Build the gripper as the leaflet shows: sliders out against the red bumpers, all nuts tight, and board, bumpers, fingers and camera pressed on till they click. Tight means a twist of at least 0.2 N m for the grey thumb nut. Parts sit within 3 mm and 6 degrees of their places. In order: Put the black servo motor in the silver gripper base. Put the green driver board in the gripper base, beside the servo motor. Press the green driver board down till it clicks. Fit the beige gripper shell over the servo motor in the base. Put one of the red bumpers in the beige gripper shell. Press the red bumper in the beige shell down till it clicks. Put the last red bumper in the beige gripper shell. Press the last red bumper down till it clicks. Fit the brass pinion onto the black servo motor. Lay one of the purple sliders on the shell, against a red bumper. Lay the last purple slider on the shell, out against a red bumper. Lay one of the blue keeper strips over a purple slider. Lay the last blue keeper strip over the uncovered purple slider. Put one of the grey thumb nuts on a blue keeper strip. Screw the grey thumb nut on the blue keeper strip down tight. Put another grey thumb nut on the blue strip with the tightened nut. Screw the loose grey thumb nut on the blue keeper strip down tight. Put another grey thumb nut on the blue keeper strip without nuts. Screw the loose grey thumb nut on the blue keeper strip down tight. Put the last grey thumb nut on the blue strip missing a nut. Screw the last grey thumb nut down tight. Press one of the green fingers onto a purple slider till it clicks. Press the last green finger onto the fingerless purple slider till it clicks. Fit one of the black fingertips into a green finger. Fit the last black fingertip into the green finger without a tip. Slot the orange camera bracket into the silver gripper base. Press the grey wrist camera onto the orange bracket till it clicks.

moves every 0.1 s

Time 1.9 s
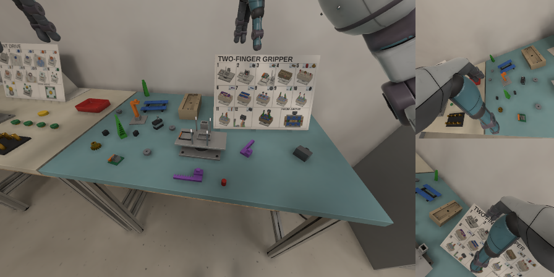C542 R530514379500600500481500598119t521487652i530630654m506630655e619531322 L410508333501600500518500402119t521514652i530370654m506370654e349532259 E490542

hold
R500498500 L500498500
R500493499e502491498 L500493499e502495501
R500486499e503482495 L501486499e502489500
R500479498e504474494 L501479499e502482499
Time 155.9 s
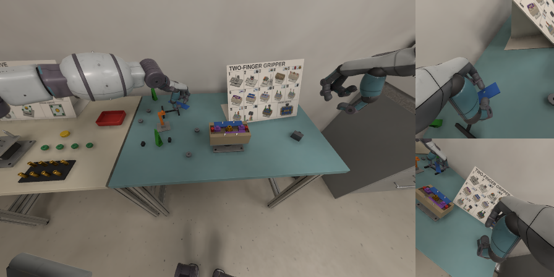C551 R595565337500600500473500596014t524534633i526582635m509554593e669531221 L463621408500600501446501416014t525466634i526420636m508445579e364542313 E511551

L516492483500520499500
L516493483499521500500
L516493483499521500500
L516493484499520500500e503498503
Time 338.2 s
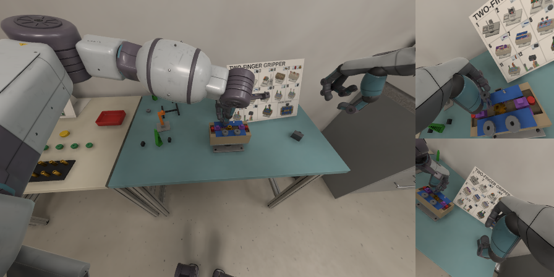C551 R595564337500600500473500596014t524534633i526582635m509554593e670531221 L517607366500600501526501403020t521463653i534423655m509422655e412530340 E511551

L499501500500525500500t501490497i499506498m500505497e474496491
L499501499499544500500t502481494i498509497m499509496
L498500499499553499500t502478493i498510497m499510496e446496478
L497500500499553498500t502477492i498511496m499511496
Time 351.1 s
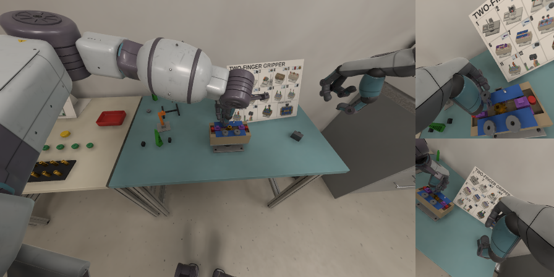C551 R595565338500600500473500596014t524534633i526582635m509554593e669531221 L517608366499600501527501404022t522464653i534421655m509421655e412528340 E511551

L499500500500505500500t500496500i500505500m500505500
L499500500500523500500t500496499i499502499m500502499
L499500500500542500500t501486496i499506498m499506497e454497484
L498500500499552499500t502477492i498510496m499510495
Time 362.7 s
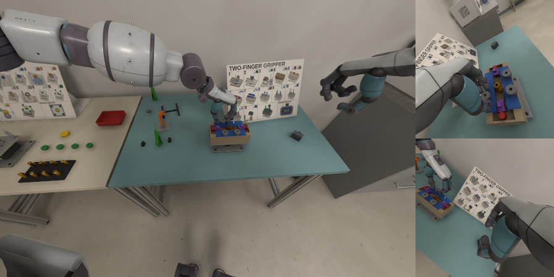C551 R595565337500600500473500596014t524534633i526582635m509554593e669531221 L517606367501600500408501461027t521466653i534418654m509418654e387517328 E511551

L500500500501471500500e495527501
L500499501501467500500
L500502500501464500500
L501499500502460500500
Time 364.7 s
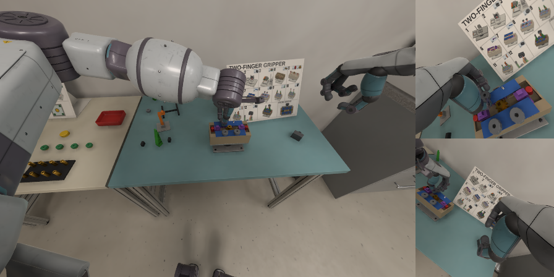C551 R595564337500600500473500596014t524534633i526582635m509554593e669531221 L517607366498600501497501400020t521462653i533422654m509423654e404528337 E511551

L498500500499553499500t502474492i499510497m499510496
L499499501500548498500t502477492e460495480
L499500501499542498500t501478493m500511496e471488484
L500500501499537498500t501480493e483484489
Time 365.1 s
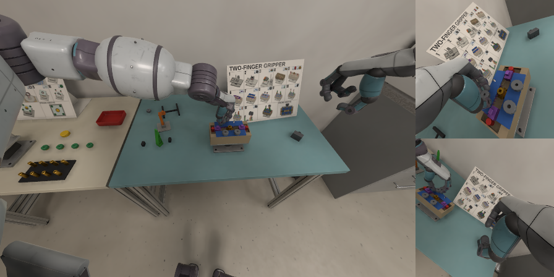C551 R595565337500600500473500596014t524534633i526582635m509554593e670531221 L517608366499600501436501423016t522459653i534422654m508423654e389526330 E511551

L500500502499535499500t500481494m500510496
L500500501499532499500t500481494i498508498
L500500501499529499500i498507498m499509496
L500500501499528499500t500482494e502502501
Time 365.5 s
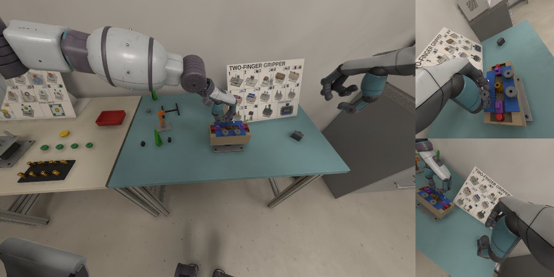C551 R595564337500600501473500596014t524534633i526582635m509554593e670531221 L517607367501600501409501459017t522460653i534423654m509423654e386521328 E511551

L501500501499528499500t500483495e505503503
L501500501499529499500
L501500501498530499500m500508497
L501500501498531500500e512527509
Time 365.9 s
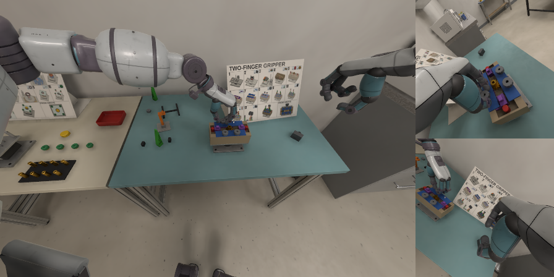C551 R595565338500600500473500596014t524534633i526582635m509554593e670531221 L517608367502600501400502498017t522460653i533423654m508423654e388527329 E511551

L501500501499534500500
L502500500499540500500e526523514
L502500500499547500500
L502500500499553501500e550516521
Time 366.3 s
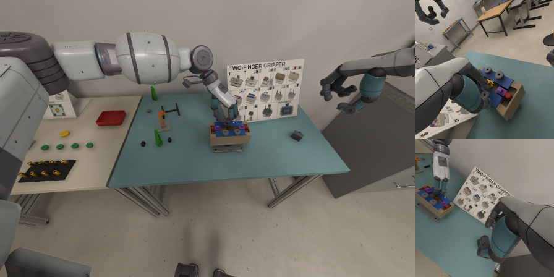C551 R595565337501600500473500596014t524534633i526582635m509554593e670531221 L517608367503600500413502550017t522460653i533423654m508423654e397537335 E511551

L502500500499557501500e558509521
L502500500499559501500
L502500499499560502500e565501517
L502501499499560502500e562495513
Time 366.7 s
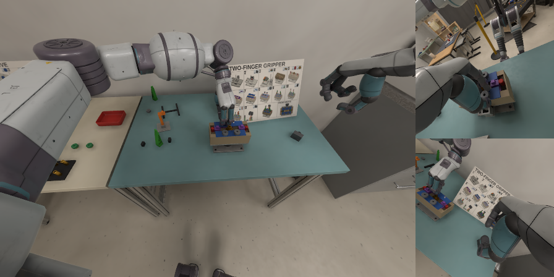C551 R595565337500600500473500596014t524534633i526582635m509554593e669531221 L517608367503600498476502597017t522460653i533423654m508423654e419540342 E511551

L502500499500558503500e556487509
L502500498500539502500t500483495i499506498e537487505
L501500498500517502500
Lt498483495m500507497
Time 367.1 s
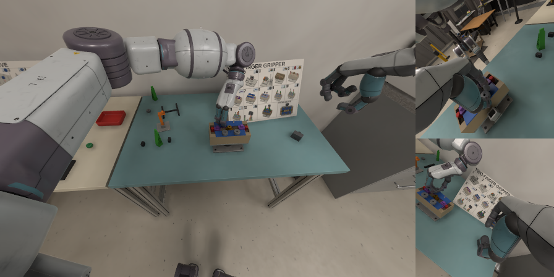C551 R595565337500600500473500596014t524534633i526582635m509554593e669531221 L517608367501600498530502595017t522460653i533423654m508424654e433536344 E511551

hold
hold
Lt500490497i500503499m500504498
Lt501499500i500501500m500501500
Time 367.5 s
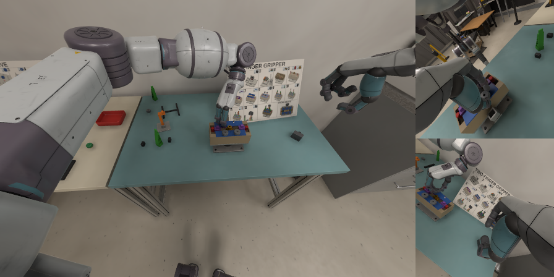C551 R595565337500600500473500596014t524534633i526582635m509554593e669531221 L517608367500600498530502595017t521461653i534423654m508423654e434536344 E511551

L500500498500499501500t501501500i500499500m500499500
L500500499500495501500
L500500499500477500500t500500499i500498500m500499500e483502498
L499499499500457500500m500498500
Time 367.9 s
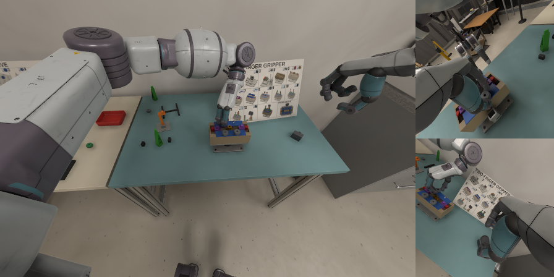C551 R595565337500600500473500596014t524534633i526582635m509554593e669531221 L517608367500600498519502598021t522463654i534422654m508422654e432536344 E511551

L498498500500445499500t500502500i500496500m500497500e450503492
L497499500500441499500
L497498500500440498500t501502500i500499500e435496483
L498498499500440498500m500499500
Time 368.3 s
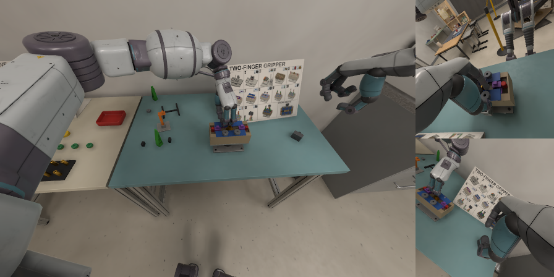C551 R595565337500600500473500596014t524534633i526582635m509554593e670531221 L517608367500600498443501582026t522465654i534418654m508419654e411536340 E511551

L499497499500444498500e444486479
L500499499500448498500
L500499499501454498500i500499500m501499500e462476481
L499500498501462498500t500499500
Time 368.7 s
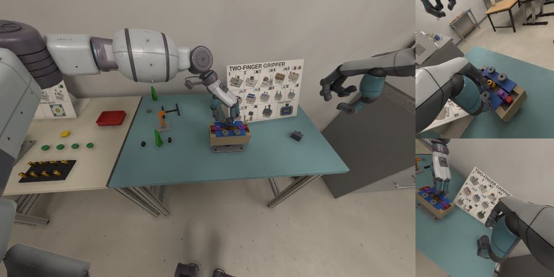C551 R595565338500600500473500596014t524534633i526582635m509554593e670531221 L517607367500600499403501523027t522466653i534419654m509419654e393529332 E511551

L500499499501468498500e483469488
L500500500501469498500
L500500500501471499500
L500499499501474499500
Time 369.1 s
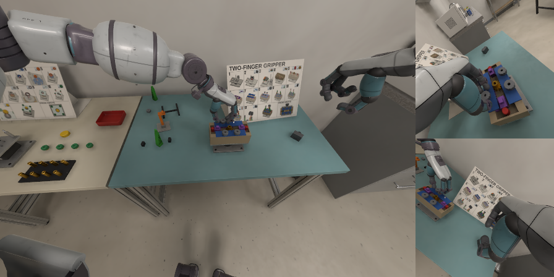C551 R595565337500600500473500596014t524534633i526582635m509554593e670531221 L517607367502600500402502480027t522466653i534418654m509418654e389516329 E511551

L500500499501475500500e500480496
L500500499501475500500e497501499
Re500499500 L500501499500475500500e492520500
L500500499501471500500i500500501e493538503
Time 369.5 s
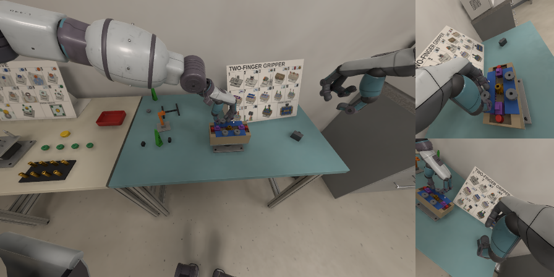C551 R595565338500600500473500596014t524534633i526582635m509554593e669531221 L517607367502600500415501448027t522466653i534418654m509418654e388515328 E511551

L500500500501465500500e497540505
L501500500502460500500
L502498501502456500500
L502502499501452501500e537507519
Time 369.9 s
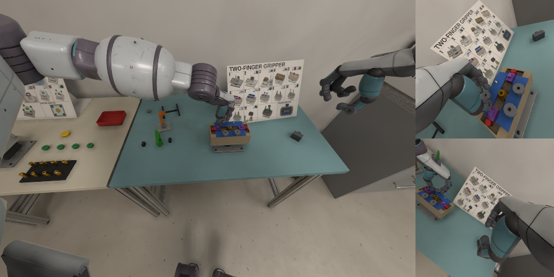C551 R595565338500600500473500596014t524534633i526582635m509554593e670531221 L517608367502600500453501412027t522466653i534418655m509418654e391527331 E511551

Re499504501 L502501500501447501500e551503523
L502501500501443502500e560503524
L501502499501456502500
L501499500501477503500
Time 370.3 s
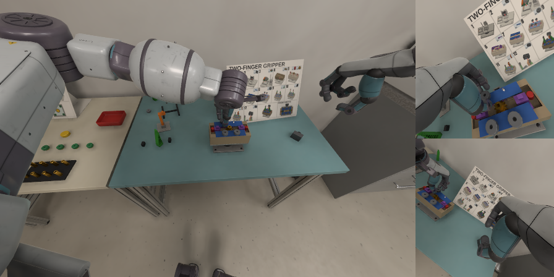C551 R595565338500600500473500596014t524534633i526582635m509554593e669531221 L517608367502600501522500402027t522466653i534418655m509418654e409529339 E511551

hold
hold
hold
L501500500500501500500t499498500i500504500m500502500
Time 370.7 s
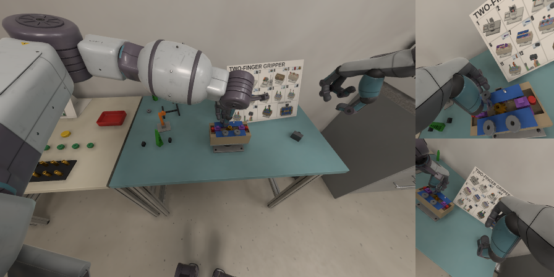C551 R595565338500600500473500596014t524534633i526582635m509554593e670531222 L517609367499600501527501404027t522466653i534418655m509418654e413530340 E511551

Lt499495500i500507500m500505500
L500500500500501500500
L499500500500505500500t500495500i500505499m500505500
L499501500500523500500t501496499i499504499m500502500e478494493
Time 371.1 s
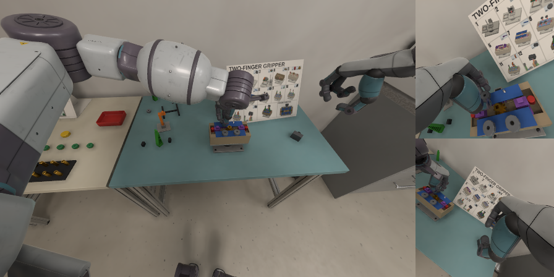C551 R595566338500600500473500596014t524534633i526582635m509554593e669531221 L517608367500600501525501403020t521463654i534423655m509422655e411530340 E511551

L499501500500542500500t501487496i498508497m499505497
L498501499500552500500t502478493i498511497m499509496e446495479
L498500500499553499500t502481494i498510497m499508497
L498500501499548499500m500508497e459495480
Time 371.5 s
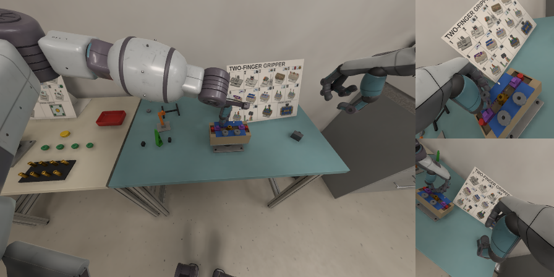C551 R595565338500600501473499596014t524534633i526582635m509554593e670531221 L517608367499600501462501408017t522461653i534424655m509423654e395527333 E511551

L498501501499542498500t501483495e471487484
L499500501499538498500t500484495m500507497
L499500501499535499500
L499501501499532499500t500484495i499509497e495492496
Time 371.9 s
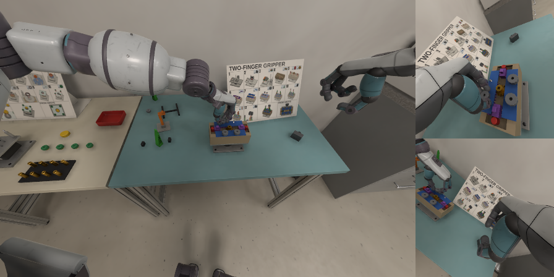C551 R595565338500600500473500596014t524534633i526582635m509554593e669531221 L517608367501600501419501441017t522461653i534425655m509423654e387521328 E511551

L499500501499529499500t500485495
L499500502499527499500
L500500502499528499500e498521502
L500500502499530500500e499541504
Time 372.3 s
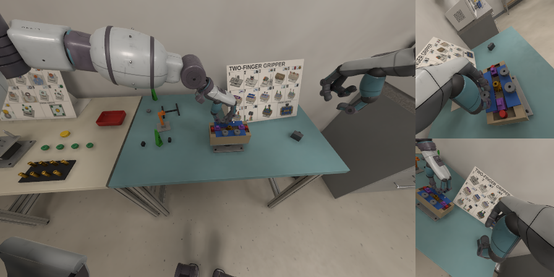C551 R595565338500600500473500596014t524534633i526582635m509554593e669531221 L517608367502600501403502477017t521461653i534425655m509423654e386523328 E511551

L500500501499532500500e504549506
L500500501499533499500t501483495
L501500501499537499500
L501500501499543500500e531521515
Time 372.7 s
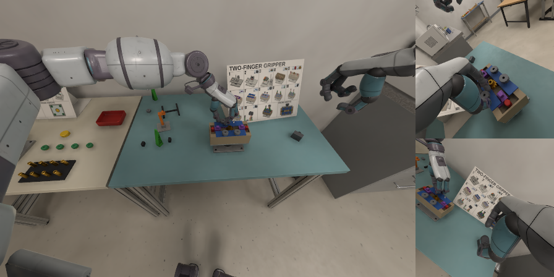C551 R595565337500600500473500596014t524534633i526582635m509554593e670531221 L517608367503600500403503523016t521461653i534425655m509423654e390539331 E511551

L501500501499548501500
L502500501499554501500e554510522
L502501501499558501500
L502500501499560501500e565501520
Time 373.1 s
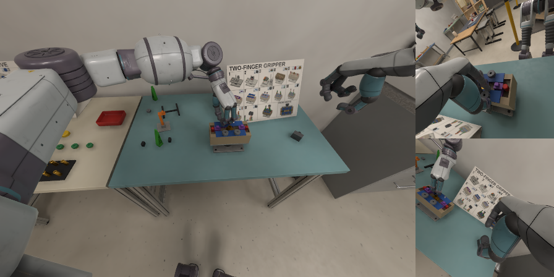C551 R595565337501600500473500596014t524534633i526582635m509554593e670531221 L517608367503600499442503582016t522461653i534425655m509423654e408544339 E511551

L503500500500560502500
L503500499500560502500e561491513
L502500499500554502500e552478509
L502500499500534502500e534477505
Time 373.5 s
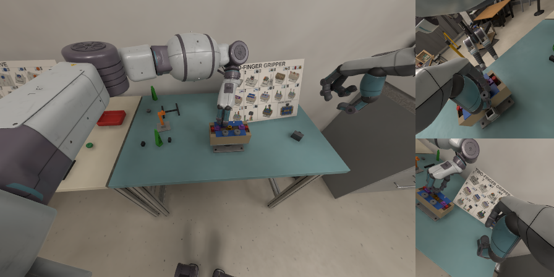C551 R595565337500600500473500596014t524534633i526582635m509554593e669531221 L517608367502600497519502598016t522461653i534425655m509423654e430541344 E511551

L501500499500514502500
Lt499483495i498509497
hold
hold
